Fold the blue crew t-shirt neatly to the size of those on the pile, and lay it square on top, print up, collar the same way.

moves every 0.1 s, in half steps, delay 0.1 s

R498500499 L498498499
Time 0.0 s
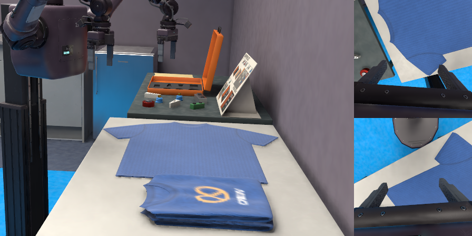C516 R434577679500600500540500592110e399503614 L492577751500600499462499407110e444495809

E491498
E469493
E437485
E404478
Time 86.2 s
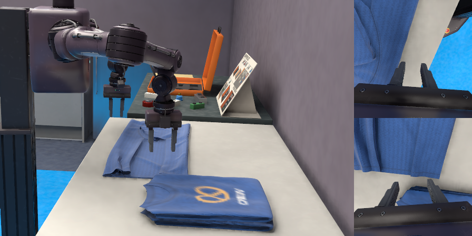C516 R493631609500600499598500520060e469540544 L438635729498600500403498477032e400552787

B473446575
B473446575
B474448573
B475451570
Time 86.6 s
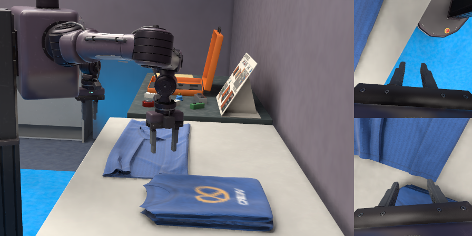C516 R495631608500600499591500542060e486540540 L413635711498600499411498455032e363552759

B476454564
B479459558
B482466549
B485473539
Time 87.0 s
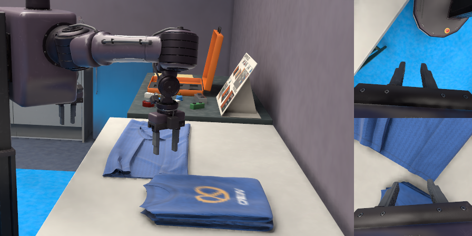C516 R496631606500600500581500559060e502540538 L396635693498600499421498439032e337552728

B489480528
B493488517
hold
hold
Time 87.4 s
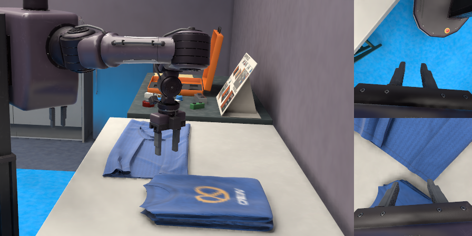C516 R497631606500600500576500565060e509540539 L391635684498600499426498433032e327552712

B500500500
E490506
E465520
E436536
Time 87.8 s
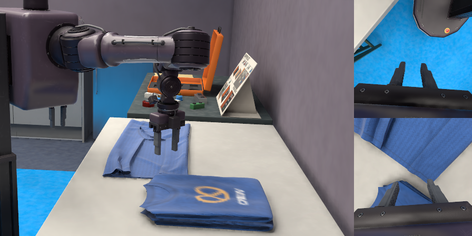C516 R497631607500600499576500565060e509540539 L391635685498600498426497433032e327552712

E416547
E417547
E439534
hold
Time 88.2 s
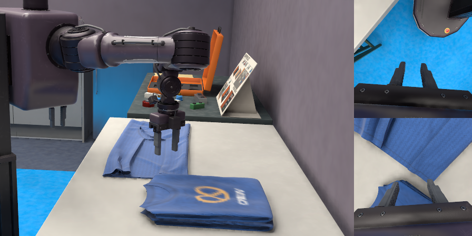C516 R497631606500600500576500565060e509540539 L391635685498600498426497433032e327552712

hold
hold
hold
hold
hold
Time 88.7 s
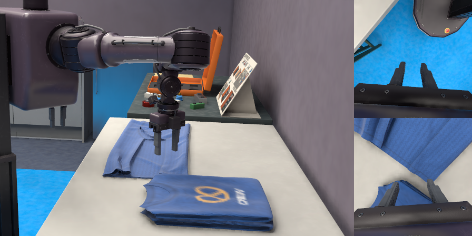C516 R497631606500600500576500565060e509540539 L391635685498600498426497433032e327552712

R500498500500514500496e501492502 L509496497500496500524
R504498501500526500500e500486506 L518494495500490500500e531494515
R506498502500530500500 L525492495500488500500e538490520
R506496502500530500506 L528492496502488499500e538492520
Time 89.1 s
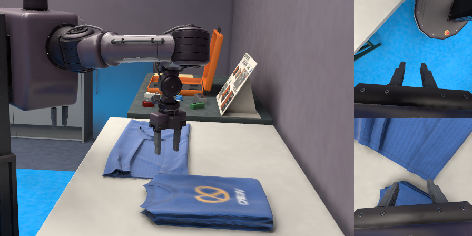C516 R498631607500600500585500552060e509538539 L394634684498600498430498429033e332551715

R504498501500530500500 L528492492500488500500e542494519
R504498501500530500500 L529490492500490500500e547492518
R506498500500530500500 L531492488500490500500e551492517
R508498502500530500500 L533492487501488498500e552496514
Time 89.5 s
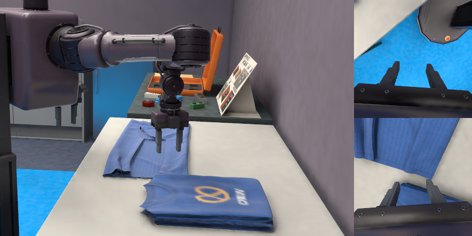C516 R499631607500600499594500533056e509538540 L400633683498600499436498424056e339550718

R508498502500528500500 L536490484501488498500e554492514
R508496502501528498500 L537488482500490500500e561486514
R507498504501530498500 L537490482500490500500e561480512
R507500504500530500500 L538490478500488500500e562476508
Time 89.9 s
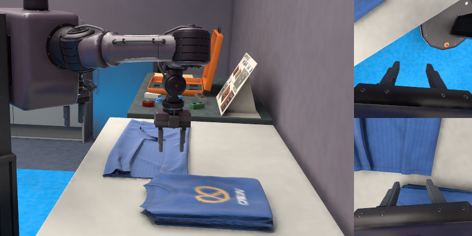C516 R501630608500600499599500511056e509539540 L409631679499600499442498418056e351548721

R507500504500530500500 L538490476500488500500e565474505
R509500505500530500500 L537492473501490498500e562474502
R510502503500530500500 L538492472501490498500e561472499
R507502504500528500500 L536492469500488500500e567470493
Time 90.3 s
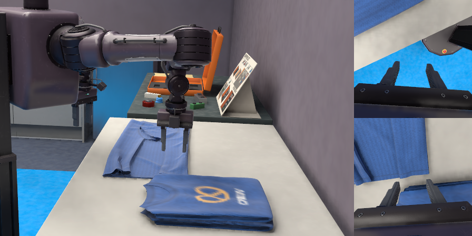C516 R503631610500600499599500484056e510539541 L419629673499600499451499413056e369541722

R507504504500530500500 L535494467500488500500e569470487
R507504504501530498500 L536494465500488500500e565468486
R507504504501530498500 L534494462500490500500e563468483
R507506506500530500500 L534494462501490498500e561466478
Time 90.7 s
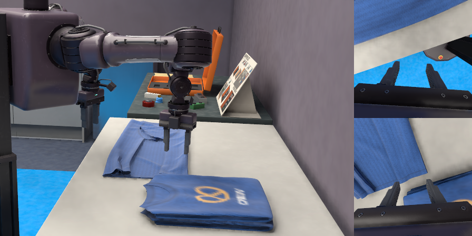C516 R504632611500600499594500465056e510540542 L426628666499600499458499409056e380535719

R505506506502528501500 L532496462501488498500e560474474
R505508506500528500500 L531496459498488499500e553486476
R505508504500530500500 L530498457498490499500e551496476
R503508505501530498500 L529500459500490500500
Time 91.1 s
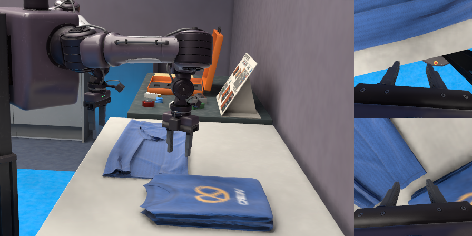C516 R506634612499600499583500444056e511540543 L434627657499600499466499406056e394530714

R503508505501530498500 L526500456500488500500
R503508503500530500500 L523500457501488498500
R501508502500530500500 L523502457501490498500
R501508502500530500500 L521506456500490500500
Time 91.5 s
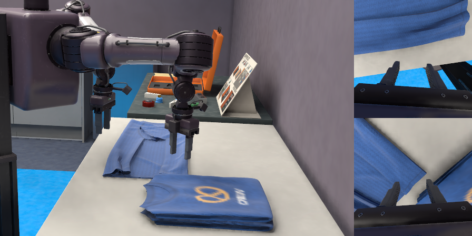C516 R507636613500600500568500426056e511542544 L440627648500600500475499403056e405531707

R501508502500528500500 L519506456498488499500e539494466
R501508502500528500500 L519506456499488498500e540482458
R501508504501530498500 L519506458501490498500e539494460
R501510504501530498500 L516508459500490500500e536508465
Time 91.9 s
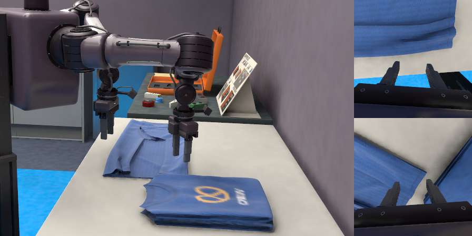C516 R508638614499600500549500413056e511543545 L445629638500600499483499401056e415530699

R499510504500530500500 L514512460500488500500
R499508504500530500500 L511514462501488498500
R499508502500530500500 L509514463501490498500
R500508500500530500500 L509516463500490500500
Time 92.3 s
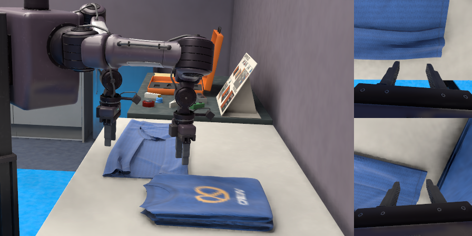C516 R509641615500600500527500404056e511545546 L449632629500600500492500400056e423532691

R499506502500528500500 L508518465500490500500
R499506502500528500500 L507518469499492498500
R499506502500528500500 L504520474
R499506502501524498500e504498507 L502522478
